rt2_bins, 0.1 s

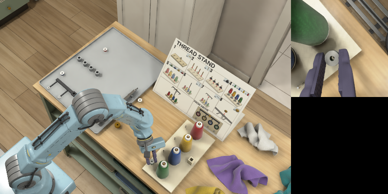R 444 -295 60, -31 -53 -79, -87 50 0, 20. Base. Camera -21 -639 1464, 42 34 -84, 66 -75 2

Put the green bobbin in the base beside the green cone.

0 128 128 126 128 128 128 255 128 128 128
